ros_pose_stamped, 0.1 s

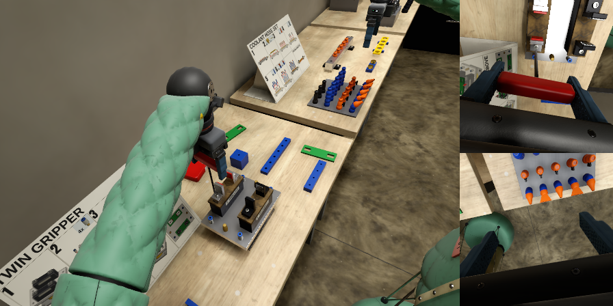R 514 -672 317, 0 0 -100, 0 -100 0, 110. L 700 98 277, 0 0 -100, -99 14 0, 83. Base. Camera 376 408 738, 45 -56 -70, -83 -54 -11
right_pose: {position: {x: 0.5140, y: -0.6715, z: 0.3170}, orientation: {x: -1.000, y: 0.000, z: 0.002, w: 0.001}}
right_gripper: {position: 0.1100}
left_pose: {position: {x: 0.6996, y: 0.0983, z: 0.2766}, orientation: {x: -0.657, y: 0.754, z: 0.002, w: 0.002}}
left_gripper: {position: 0.0831}
base: {forward: 0.0000, left: 0.0000, turn_left: 0.000}

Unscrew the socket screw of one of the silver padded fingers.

right_pose: {position: {x: 0.5126, y: -0.6712, z: 0.3180}, orientation: {x: -1.000, y: 0.000, z: 0.001, w: 0.001}}
left_pose: {position: {x: 0.6991, y: 0.0967, z: 0.2785}, orientation: {x: -0.815, y: 0.580, z: -0.001, w: 0.003}}
left_gripper: {position: 0.0601}
base: {forward: 0.0000, left: -0.0001, turn_left: 0.000}
